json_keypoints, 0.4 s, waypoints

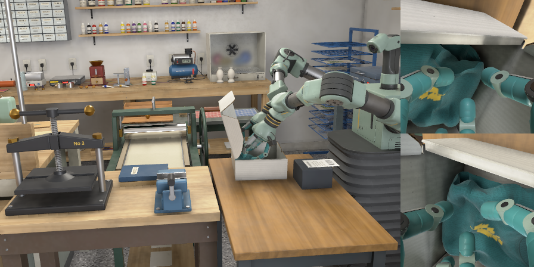R 567 -68 85, 54 7 -84, -77 43 -46, 33, tips 0 -25 147, 21 12 146, -21 12 147. L 586 43 84, 52 -17 -84, 69 66 29, 33, tips 0 25 147, 21 -12 147, -21 -12 147. Base. Camera 872 1628 622, -6 -96 -27, -100 7 -3
{"right": {"points": [502.0, -76.2, 185.4, 587.2, -79.5, 97.0, 546.6, -56.6, 72.7], "thumb": [0.0, -24.6, 146.7], "index": [20.9, 12.2, 146.2], "middle": [-21.0, 11.9, 146.5]}, "left": {"points": [523.4, 63.1, 184.4, 603.9, 60.4, 91.6, 567.4, 25.5, 76.0], "thumb": [0.0, 24.5, 146.9], "index": [20.9, -11.9, 146.8], "middle": [-21.4, -12.2, 146.9]}, "base": [0.0, 0.0, 0.000]}

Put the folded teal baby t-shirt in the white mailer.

{"right": {"points": [500.0, -76.9, 197.4, 584.2, -79.4, 108.0, 543.5, -56.6, 84.3], "index": [21.7, 12.9, 146.9], "middle": [-21.0, 11.8, 146.4]}, "left": {"points": [522.3, 64.1, 196.2, 601.7, 61.6, 102.4, 564.8, 26.8, 87.0], "thumb": [0.0, 24.6, 146.9], "index": [21.8, -12.5, 146.7], "middle": [-21.3, -12.9, 147.2]}, "base": [0.0, 0.1, 0.000]}
